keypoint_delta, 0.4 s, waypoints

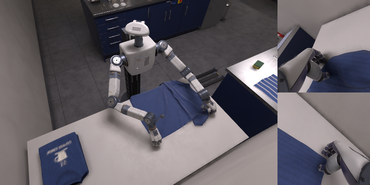R 136 1167 390, 0 100 0, 46 0 -89, 38, tips 15 21 124, 21 74 125, 4 73 125, -12 74 122, -28 76 109. L 603 1165 631, 0 100 0, -92 0 39, 40, tips 15 -19 125, 21 -74 125, 4 -75 125, -13 -75 122, -28 -77 109. Base. Camera 1183, 0 81 59, 100 0 0

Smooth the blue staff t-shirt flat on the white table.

R500504500t500500500i500500500m500500500r500501500l500501500 L500505500t499500500i500500500m500500500r500499500l500500500 B500500500
